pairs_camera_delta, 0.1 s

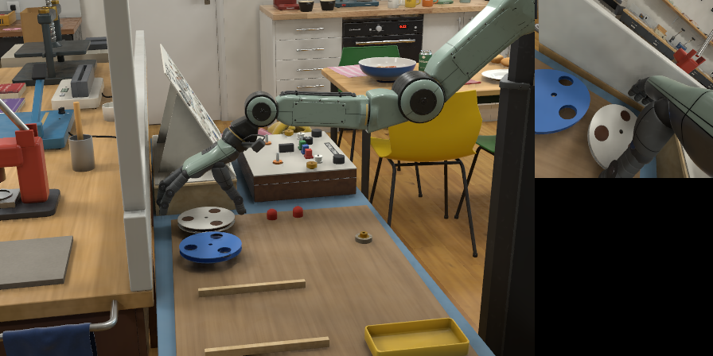R -143 75 1570, -4 96 28, -99 -1 -11, 115, tips 20 -29 138, 27 142 139, 5 141 140, -16 142 135. Base. Camera 656, -2 -94 -34

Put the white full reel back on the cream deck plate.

position x=+0 y=+12 z=+5 rotation rx=+0.0 ry=+0.0 rz=+0.1 thumb thumb_x=+0 thumb_y=+1 thumb_z=+0 index index_x=+0 index_y=+0 index_z=+0 | base forward=+0 left=+0 turn_left=+0.0
